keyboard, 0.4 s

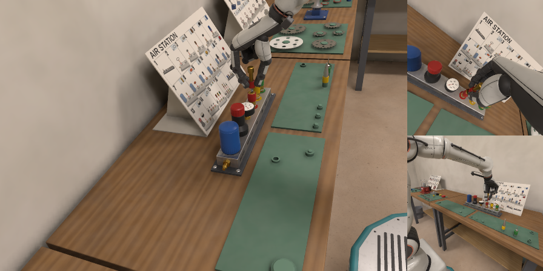R 82 472 909, 0 100 0, -93 0 37, 9, tips 22 50 177, 34 81 178, 8 80 178, -14 61 79, -31 60 72. Base. Camera 598, -8 58 81, 99 13 0

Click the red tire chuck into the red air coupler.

> f5 x9
